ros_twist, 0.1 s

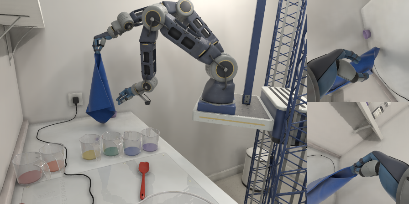R 833 142 441, 25 7 -97, 93 25 26, 0, tips 11 36 105, 19 36 103, 2 45 107, -8 36 47. L 719 128 174, 69 45 -58, -54 84 0, 42, tips 13 -13 104, 19 -68 105, 5 -67 105, -9 -34 55. Camera 189 1112 494, 31 -91 -28, -95 -32 2

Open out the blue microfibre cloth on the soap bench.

right_twist: {linear: {x: 0.000, y: 0.002, z: 0.000}, angular: {x: 0.00, y: 0.00, z: 0.00}}
right_gripper: {position: 0.000}
right_thumb: {thumb_x: 0.000, thumb_y: 0.000, thumb_z: 0.000}
right_index: {index_x: 0.000, index_y: 0.000, index_z: 0.000}
right_middle: {middle_x: 0.000, middle_y: 0.000, middle_z: 0.000}
right_ring: {ring_x: 0.000, ring_y: 0.000, ring_z: 0.000}
left_twist: {linear: {x: 0.039, y: 0.077, z: -0.004}, angular: {x: -0.01, y: -0.04, z: -0.50}}
left_gripper: {position: 0.037}
left_thumb: {thumb_x: 0.000, thumb_y: -0.011, thumb_z: -0.001}
left_index: {index_x: 0.000, index_y: 0.000, index_z: 0.000}
left_middle: {middle_x: 0.000, middle_y: 0.000, middle_z: 0.000}
left_ring: {ring_x: 0.000, ring_y: 0.000, ring_z: -0.010}
